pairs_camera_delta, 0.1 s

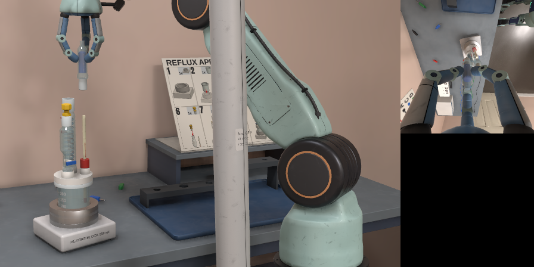R -264 -173 1277, -2 98 22, 1 22 -98, 16, tips 0 -16 146, 14 8 145, -14 8 145. Base. Camera 1403, 3 -98 -21

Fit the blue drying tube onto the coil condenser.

position x=-15 y=+5 z=-16 rotation rx=-0.2 ry=+0.0 rz=+0.1 grip=-15 thumb thumb_x=+0 thumb_y=+11 thumb_z=-5 index index_x=-14 index_y=-7 index_z=-7 middle middle_x=+15 middle_y=-8 middle_z=-8 | base forward=+0 left=+0 turn_left=+0.0
